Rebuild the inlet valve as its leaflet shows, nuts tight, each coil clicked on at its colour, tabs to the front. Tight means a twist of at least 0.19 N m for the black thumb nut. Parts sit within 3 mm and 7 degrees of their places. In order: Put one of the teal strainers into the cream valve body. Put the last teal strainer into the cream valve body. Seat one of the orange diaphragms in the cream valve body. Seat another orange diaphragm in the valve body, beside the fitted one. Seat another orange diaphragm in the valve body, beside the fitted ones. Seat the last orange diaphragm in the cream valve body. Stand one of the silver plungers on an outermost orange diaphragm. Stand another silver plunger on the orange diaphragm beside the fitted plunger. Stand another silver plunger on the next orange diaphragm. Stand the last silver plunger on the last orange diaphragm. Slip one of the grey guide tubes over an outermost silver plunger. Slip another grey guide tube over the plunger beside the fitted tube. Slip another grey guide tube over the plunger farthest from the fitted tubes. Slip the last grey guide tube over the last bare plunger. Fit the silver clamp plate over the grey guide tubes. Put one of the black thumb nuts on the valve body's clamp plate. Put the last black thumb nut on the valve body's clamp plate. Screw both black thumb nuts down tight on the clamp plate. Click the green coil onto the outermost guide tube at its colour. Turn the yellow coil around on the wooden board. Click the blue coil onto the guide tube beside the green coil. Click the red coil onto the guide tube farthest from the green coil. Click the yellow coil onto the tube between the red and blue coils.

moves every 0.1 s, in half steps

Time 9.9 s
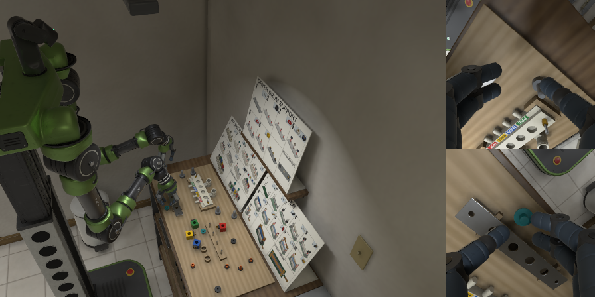C540 R442820523493600502404493527022t500480646i512519647m488519647e396769447 L436807580500600500554500584039t500529646i512473646m488473646e346769539

R500526502t500505500i500495500m500495500
R500534500t500505500i500495500m500495500
R498532500t500505500i500494500m500494500
R498524500t500505500i500495500m500495500
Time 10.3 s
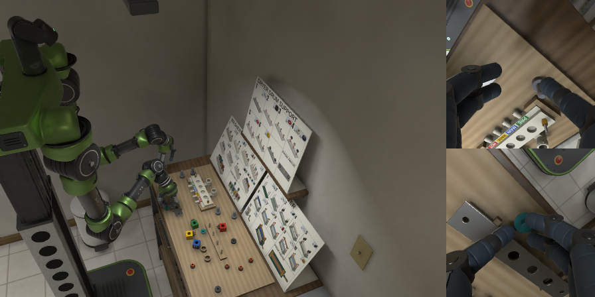C540 R442826523493600502404493528009t500486646i512512647m488512647e396769447 L436807580500600500554500584039t500529646i512473646m488473646e346769539

Rt500505500i500494500m500494500
Rt500505500i500494500m500494500
Rt500505500i500499500m500494500
Rt500502499i500498499m500499499
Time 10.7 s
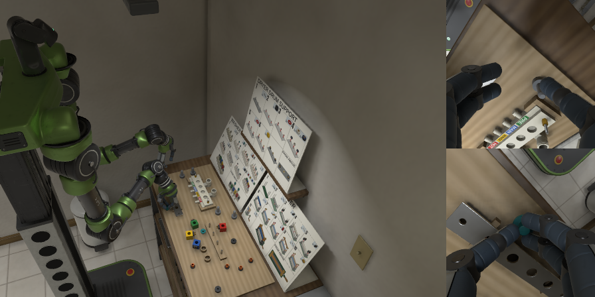C540 R442826523493600502404493528001t500491646i512510648m488507647e396769447 L435807580501600500554500584039t500529646i512473646m488473646e346769539

Rt500504497i500495497m500498498
hold
R498488500t500504499i500495499m500497499
R498474500i500496499
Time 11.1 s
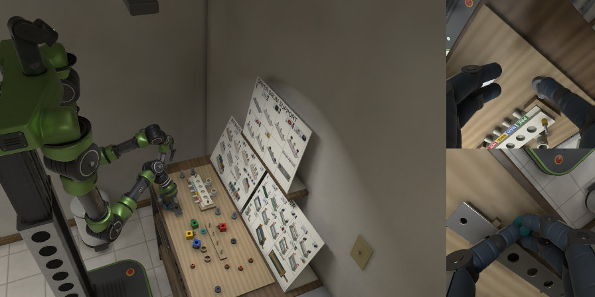C540 R442826523493600502404493528000t500491645i512509647m488507646e396769447 L436807580500600500554500584039t500529646i512473646m488473646e346769539

R500456500t500504499
R504448502
R524450510
R546460521500498500500
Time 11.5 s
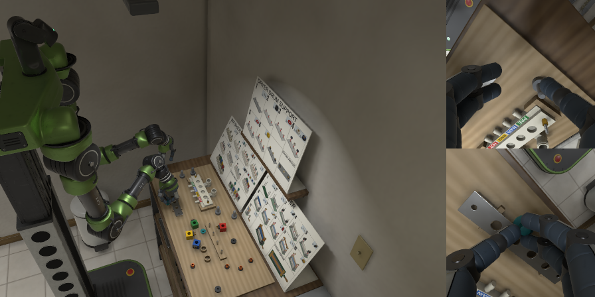C540 R444817525493600502404493528000t500492645i512509647m488506646e397768449 L435807580501600500554500584039t500529646i512473646m488473646e346769539

R576472533
R596480543500496500500
R611484547
R617484547500496498500
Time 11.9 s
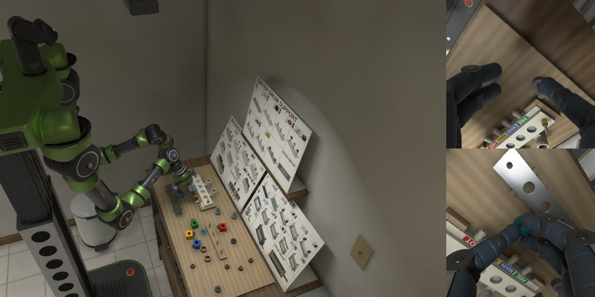C540 R461814532493600501404492526000t500492645i512509647m488506646e404766460 L436807580500600500554500584039t500529646i512473646m488473646e346769539

R615482545t500504498i500495498m500497499
R611480545502496498500t500505498i500494498
R611478547502496500500
R611480549
